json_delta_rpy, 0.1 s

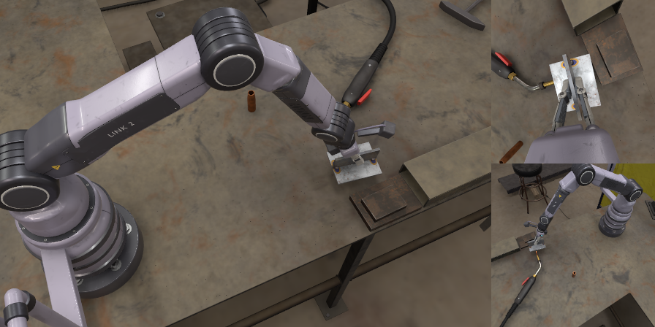R 584 -70 92, 45 1 -89, -17 -98 -9, 6. Camera 185 -458 919, 18 49 -85, 91 -40 -4

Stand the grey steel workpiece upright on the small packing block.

{"arm": {"position": {"x": 1.0, "y": -0.4, "z": -1.1}, "rotation": {"roll": -1.4, "pitch": 0.1, "yaw": 2.8}, "grip": 0.00}}
